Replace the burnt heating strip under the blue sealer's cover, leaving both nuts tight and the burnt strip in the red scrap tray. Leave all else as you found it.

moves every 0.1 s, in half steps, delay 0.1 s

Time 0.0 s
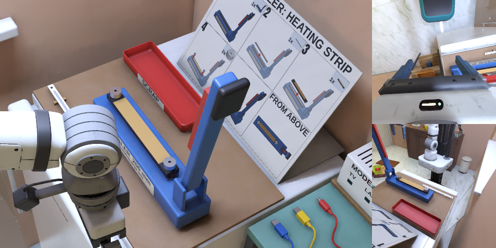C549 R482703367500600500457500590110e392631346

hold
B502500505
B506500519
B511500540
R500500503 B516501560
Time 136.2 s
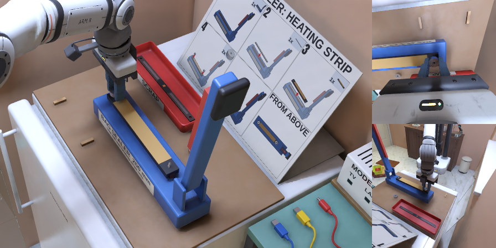C549 R479747484500600500456500590023e436652410

R499500498500614500500
R499500498500612500500
R500500500500612500500
R498500501500614500500
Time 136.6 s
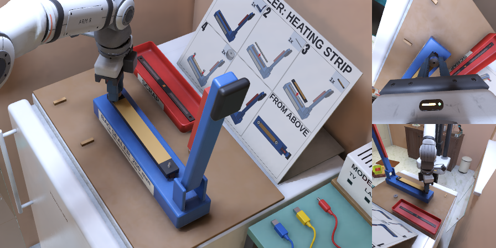C549 R479747484500600500534500594023e436652410

R498498501500614500500
R498498501500614500500
R498498501500612500500
R500498500500612500500
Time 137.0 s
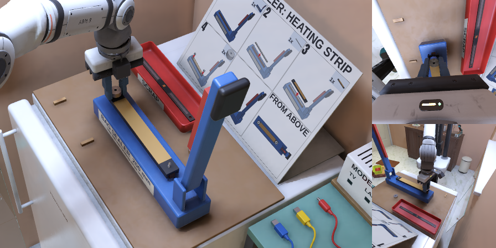C549 R478747484500600500592500539023e436652410

R500500500500606500500
R500500500500568500500
R500498500500528500500
hold
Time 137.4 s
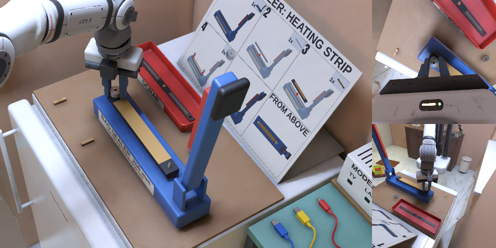C549 R478747484500600500596500472023e436652410

hold
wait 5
R500496500500500500515
R500496500500500500510
hold
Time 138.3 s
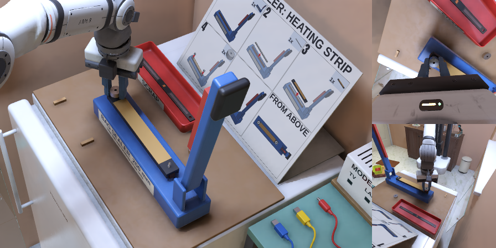C549 R478747484500600500595500470023e436652410

R500500500
R500502500500474500500
R500500500500432500500
R499498498500400500500
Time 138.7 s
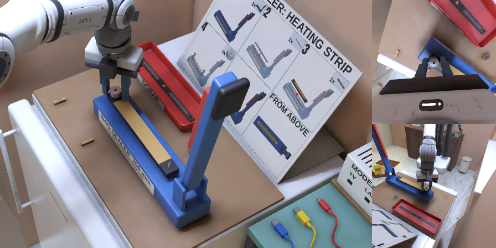C549 R479747484500600500597500476033e436652410

R499498498500390500500
R500500500500388500500
R500500500500386500500
R500500500500386500500
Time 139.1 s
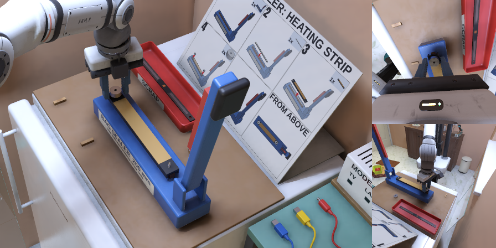C549 R478746484500600500588500548033e436652410

R499500498500386500500
R500500500500388500500
R500500500500388500500
R500500500500388500500
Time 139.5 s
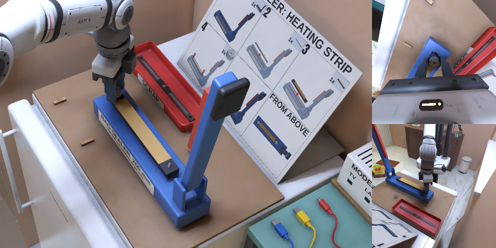C549 R478746484500600500525500597033e436651409

R497500499498386501500
R498498501498386501500
R500500500500388500500
R500500500500388500500
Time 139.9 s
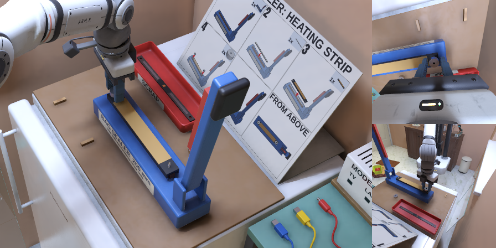C549 R478746484500600500447500584033e436652410

R500498500500386500500
R500498500500386500500
R500500500500388500500
R500500500500388500500
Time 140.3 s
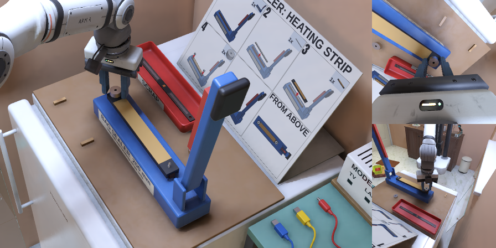C549 R478746484500600500402500519033e436652410

R500500500500388500500
R500500500500386500500
R499500498500386500500
R498500501500388500500
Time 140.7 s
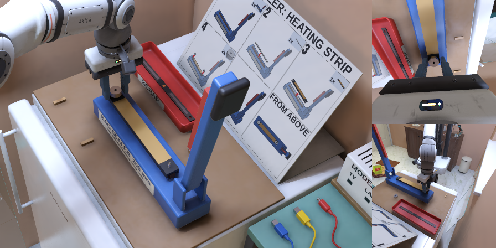C549 R479746484500600500418500442033e436652410

R500498500502388499500
R499498498502386499500
R499500498500386500500
R500500500500412500500
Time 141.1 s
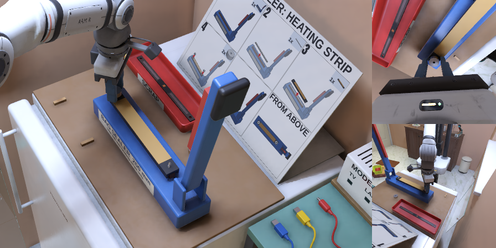C549 R478746484500600501486501401033e436651409

R500500500500454500500
hold
hold
R500500500500502500467
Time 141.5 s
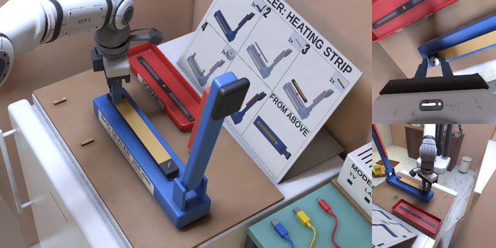C549 R478746484500600500526500404033e436651409

R500500500
hold
hold
hold
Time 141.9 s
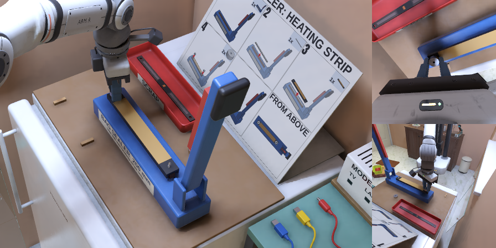C549 R478746484500600500526500403025e436651409

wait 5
R500502500
hold
hold
R500502500500544500500
R500502500500590500500
R500502500500612500500
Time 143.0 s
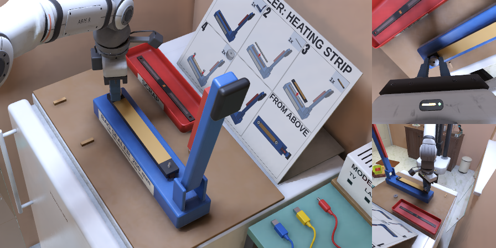C549 R478746484500600500506500400024e436652409

R500502500500614500500
R499502498500614500500
R499502498500614500500
R498502497500614500500
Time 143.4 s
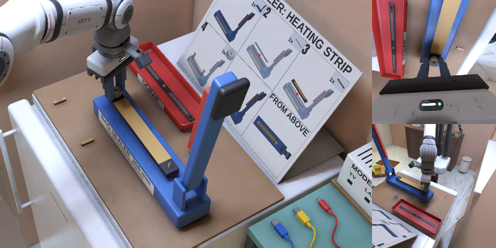C549 R478746484500600500432500427024e436652410

R498502497500614500500
R498502497500614500500
R498502497498616501500
R498502497498616501500
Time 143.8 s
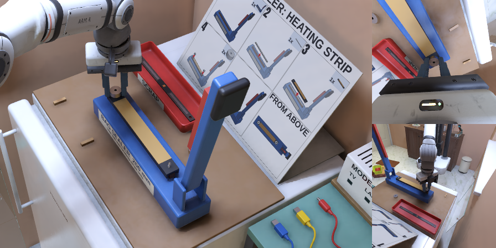C549 R479746484501600500400501499024e436652410

R496502498501614502500
R496502498501614502500
R496502498499614503500
R496502498499614503500
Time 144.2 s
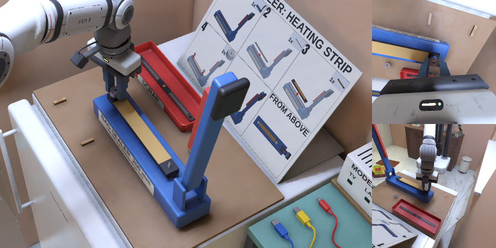C549 R479747484501600500431500572024e436652410

R496500498501614502500
R496500498500614500500
R496500498501614502500
R497500499501614502500
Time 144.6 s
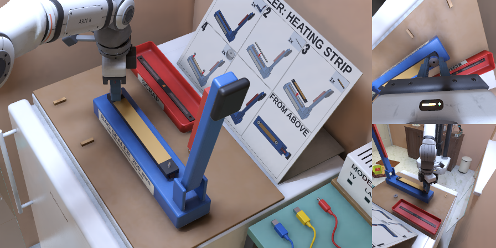C549 R479747484501600500504500600024e436652410

R497500499501616502500
R497502499500616500500
R497502499500614500500
R497502499500614500500
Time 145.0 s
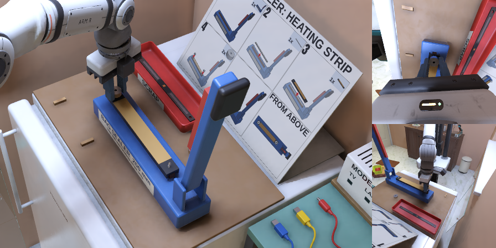C549 R479747484500600500576500565024e436652409

R498502501500614500500
R498500501500614500500
R498500501500606500500
R498500501500568500500
